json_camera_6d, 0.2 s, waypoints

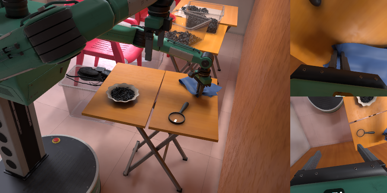R 32 -158 865, -6 81 58, 36 -53 77, 110. L 307 -21 1464, -6 81 58, -36 -56 74, 10. Camera 1453, 6 -81 -58
{"right": {"position": [0.032, -0.158, 0.865], "rotation": [-0.932, -0.258, 0.256, 0.358, -0.526, 0.771], "gripper": 0.110}, "left": {"position": [0.307, -0.021, 1.464], "rotation": [-0.931, 0.163, -0.326, -0.359, -0.564, 0.744], "gripper": 0.010}}

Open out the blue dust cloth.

{"right": {"position": [0.032, -0.158, 0.865], "rotation": [-0.932, -0.257, 0.257, 0.358, -0.527, 0.771], "gripper": 0.110}, "left": {"position": [0.308, -0.026, 1.461], "rotation": [-0.931, 0.164, -0.326, -0.360, -0.564, 0.743], "gripper": 0.005}}
